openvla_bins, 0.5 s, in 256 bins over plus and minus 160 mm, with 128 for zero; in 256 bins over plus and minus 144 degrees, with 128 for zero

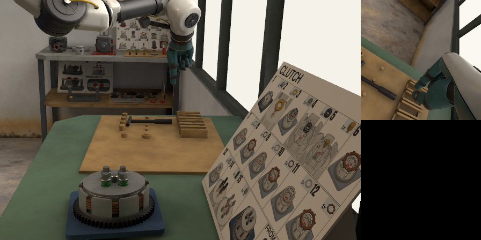R -21 -118 1239, -4 96 28, -6 -28 96, 0, tips 15 38 125, 16 56 127, 6 43 74, -10 40 66, -22 39 59. Base. Camera 1175, 4 -96 -28

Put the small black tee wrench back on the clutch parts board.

102 96 118 128 128 128 174 128 97 128 127 162 127 128 128 128 128 128 128 128 128 128 128 128 128
